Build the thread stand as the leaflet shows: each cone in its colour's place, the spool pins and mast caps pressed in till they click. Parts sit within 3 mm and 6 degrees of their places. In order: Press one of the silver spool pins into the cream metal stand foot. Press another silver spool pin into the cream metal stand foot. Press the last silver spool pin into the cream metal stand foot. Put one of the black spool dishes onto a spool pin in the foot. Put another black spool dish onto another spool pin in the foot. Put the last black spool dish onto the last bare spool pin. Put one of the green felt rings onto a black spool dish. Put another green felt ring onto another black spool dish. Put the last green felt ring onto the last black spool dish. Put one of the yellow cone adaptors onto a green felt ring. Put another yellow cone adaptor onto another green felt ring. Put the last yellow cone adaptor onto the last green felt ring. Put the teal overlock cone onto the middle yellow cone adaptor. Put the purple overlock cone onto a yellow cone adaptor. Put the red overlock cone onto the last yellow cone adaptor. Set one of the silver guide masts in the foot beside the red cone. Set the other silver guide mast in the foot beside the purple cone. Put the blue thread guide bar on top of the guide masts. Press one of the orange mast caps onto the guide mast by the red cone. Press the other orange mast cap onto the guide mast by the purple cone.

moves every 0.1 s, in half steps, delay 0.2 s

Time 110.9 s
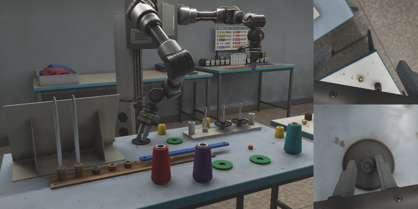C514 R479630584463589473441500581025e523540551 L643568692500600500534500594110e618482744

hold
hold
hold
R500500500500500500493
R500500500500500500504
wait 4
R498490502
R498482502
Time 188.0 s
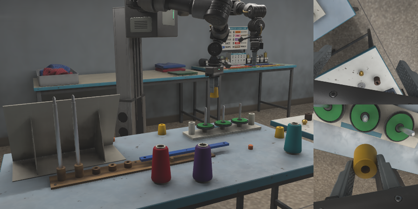C514 R576583625499600500432500427037e564486573 L643554692500600500534500594110e618468744

R532512460500526500500
R518522477500516500500
R505530491
R500522500
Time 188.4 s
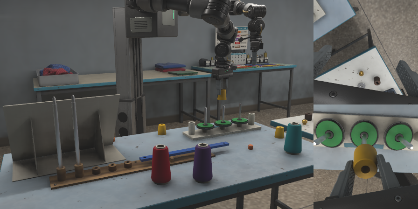C514 R582585618500600500420500440037e562488568 L643554692500600500534500594110e618468744

hold
R498500500
hold
hold
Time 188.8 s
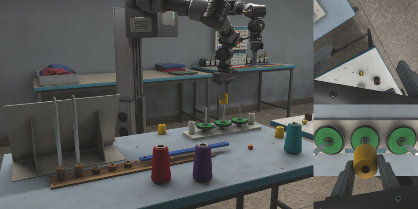C514 R583589617500600500419500441037e561490569 L643554692500600500534500594110e618468744

hold
R500500502
R500504502
R499506504
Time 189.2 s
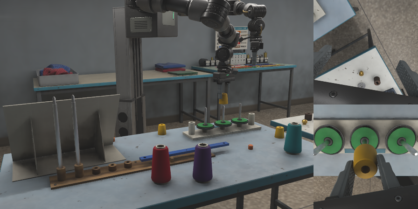C514 R583589617500600500419500441037e561490569 L643554692500600500534500594110e618468744

R498506502
R500506502
R500504500
R500506500
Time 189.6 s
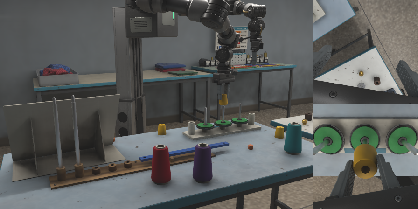C514 R582590618500600500419500441037e561491569 L643554692500600500534500594110e618468744

R500508500
R500510500
R500510500
R498512500
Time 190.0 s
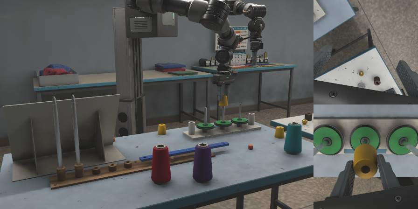C514 R583592618500600500419500441037e561492570 L643554692500600500534500594110e618468744

R498512500
R498512500
R500510500
R500510500
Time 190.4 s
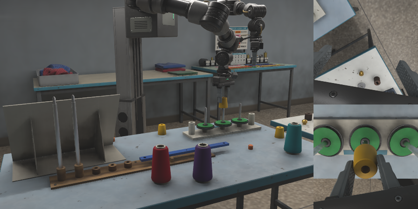C514 R582595618500600500419500441037e561494570 L643554692500600500534500594110e618468744

R500510500
R500510500
R500510500
R500512500
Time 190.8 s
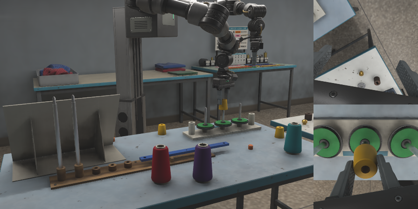C514 R583597618500600500419500441037e560496571 L643554692500600500534500594110e618468744

R498512500
R498510500
R500510500
R500510500
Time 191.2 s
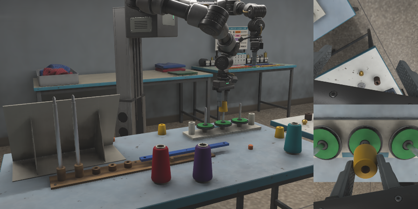C514 R582600618500600500419500441037e560497571 L643554692500600500534500594110e618468744

R500510500
R500512502
R500512502
R500510500
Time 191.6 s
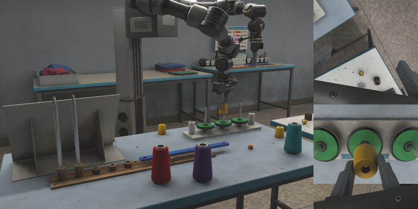C514 R583602618500600500419500441037e560499572 L643554692500600500534500594110e618468744

R500510500
R498510500
R498510500
R500512500
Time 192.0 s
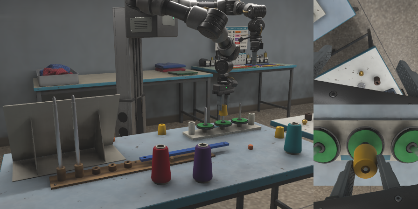C514 R583604618500600500419500441037e560501573 L643554692500600500534500594110e618468744

R500512500
R500512500
R500510500
R500510500
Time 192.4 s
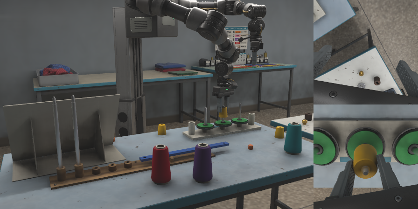C514 R583607618500600500419500441037e559503573 L643554692500600500534500594110e618468744

R500510500
R500510500
R500510500
R500512500
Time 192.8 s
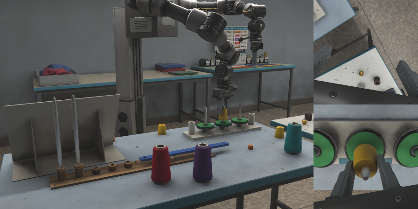C514 R583609618500600500419500441037e559504574 L643554692500600500534500594110e618468744

R498512500
R498508502
R500506500
R500504500
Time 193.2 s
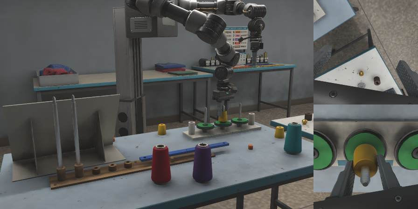C514 R583612618500600500419500441037e558506575 L643554692500600500534500594110e618468744

R500504500
R500504500
R500504500
R500504500
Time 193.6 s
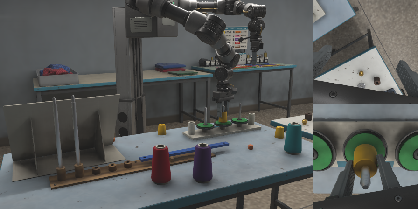C514 R583613618500600500419500441037e558506575 L643554692500600500534500594110e618468744

R500506500
R500508500
R500500500
hold
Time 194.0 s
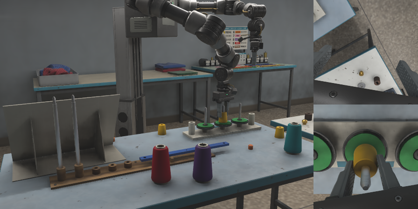C514 R583613618500600500419500441037e558506576 L642554692500600500534500594110e618468744

hold
hold
hold
R500500500500500500523
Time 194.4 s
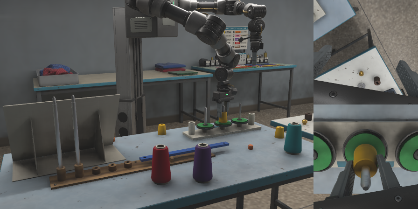C514 R583613618500600500419500441037e558506575 L643554692500600500534500594110e618468744

hold
hold
hold
hold
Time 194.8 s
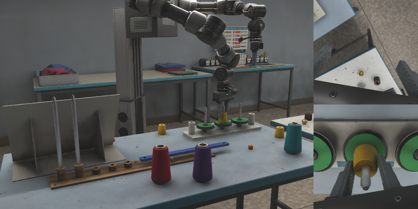C514 R583613618500600500419500441059e558506575 L643554692500600500534500594110e618468744

hold
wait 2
R500480500
R500458502
R500436500
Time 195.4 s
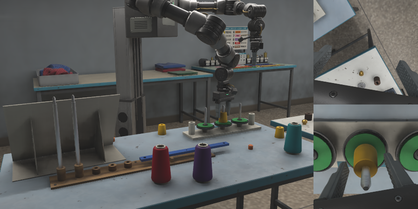C514 R583612618500600500419500441060e558506575 L643554692500600500534500594110e618468744

R496422499
R490416500
R476426500
R447458497e496474474
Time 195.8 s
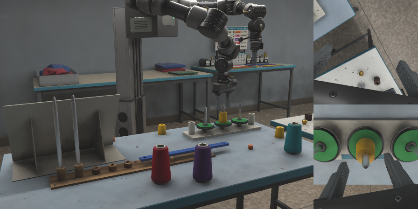C514 R582595618500600500419501441060e560496570 L643554692500600500534500594110e618468744

R418490496
R408506496
R408508496
R408510496
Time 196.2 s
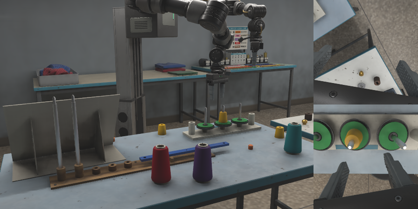C514 R569590618500600500419500441060e557495564 L643555692500600500534500594110e618468744

R408514498
R409516500
R409518500
R413522499e482536501
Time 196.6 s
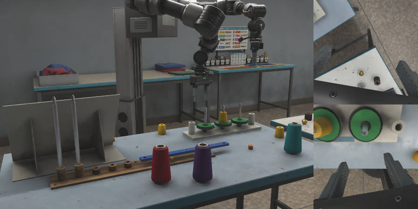C514 R550593617500600500419500441060e552501561 L643554692500600500534500594110e618468744

R414528495
R418532494
R419534492
R420532494
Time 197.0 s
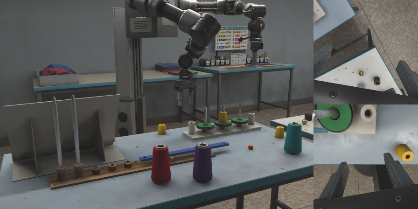C514 R531598616500600500419500441060e547510560 L643554692500600500534500594110e618468744

R418532496
R422540495
R430548494
R452548494e411544465
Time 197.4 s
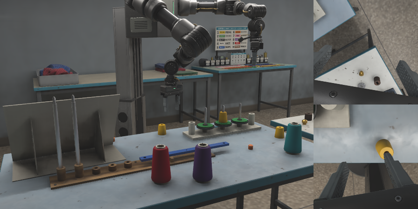C514 R511607615500600500419500441060e536522558 L643554692500600500534500594110e618468744

R475542494e422530469
R491526495
R500508498
hold
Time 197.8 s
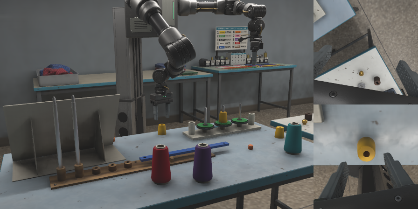C514 R504615614500600500419500441060e522529553 L642554692500600500534500594110e618468744

hold
hold
hold
R500510500
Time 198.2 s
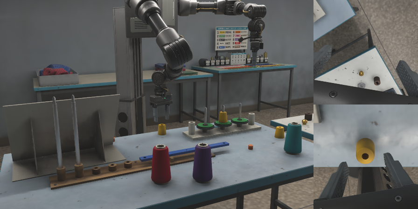C514 R505615614500600500419500441060e521529552 L643555692500600500534500594110e618468744

R502520498
R504526497
R504528497
R500532498
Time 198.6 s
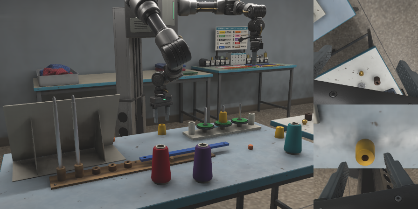C514 R505618613500600500419500441060e519529552 L643554692500600500534500594110e618468744

R500530498
R500524500
R498516502
R498508502
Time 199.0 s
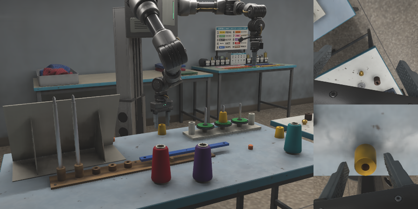C514 R505625613500600500419500441060e516531551 L642554692500600500534500594110e618468744

R500502500
hold
hold
hold
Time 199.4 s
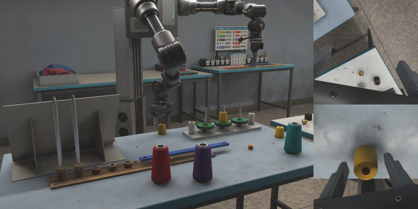C514 R505627613500600500419500441060e515531551 L643554692500600500534500594110e618468744

R500500500500500500493
hold
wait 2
R500500500500500500493
hold
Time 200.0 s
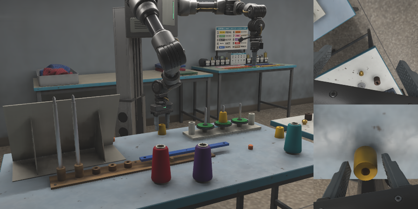C514 R505627613500600500419500441053e515531551 L643554692500600500534500594110e618468744

R500500500500500500493
hold
R500500500500500500493
hold
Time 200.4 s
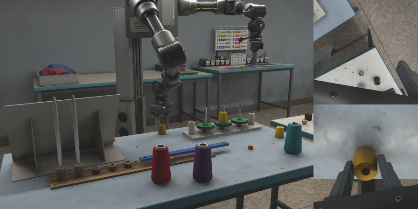C514 R505627613500600500419500441039e515531551 L643554692500600500534500594110e618468744

R500498500500500500493
hold
R500500500
hold
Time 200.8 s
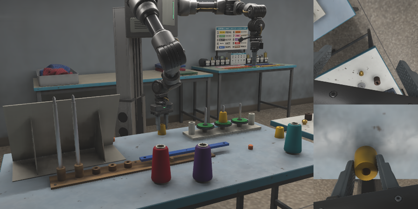C514 R505626613500600500419500441035e515531551 L643554692500600500534500594110e618468744

hold
hold
R500486500
R500470500
R500466500
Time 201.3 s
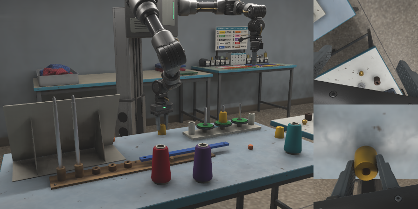C514 R505626613500600500419500441035e515531551 L643554692500600500534500594110e618468744

R500466500
R502466500
R506462501e537488512
R515450504
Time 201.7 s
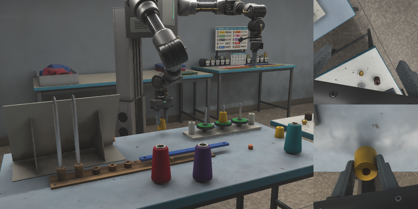C514 R505617613500600501419500441035e518529551 L642554692500600500534500594110e618468744

R525436502
R539434501
R549440502e596446536
R559446502e595430534
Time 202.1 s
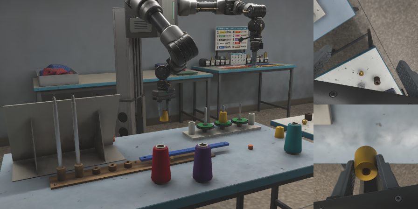C514 R512604614500600501419501441035e531523555 L643554692500600500534500594110e618468744

R565452503e573430522
R567456503e554430509
R567458501e550422508
R569458498e543422503
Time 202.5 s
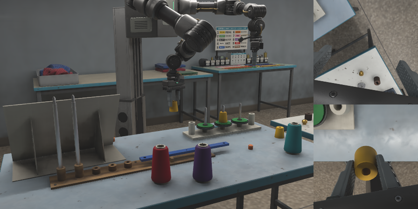C514 R526593614500600500419500441035e547509560 L643554692500600500534500594110e618468744

R568460496e525434494
R572464494e512444486
R575472489e503450483
R574484483
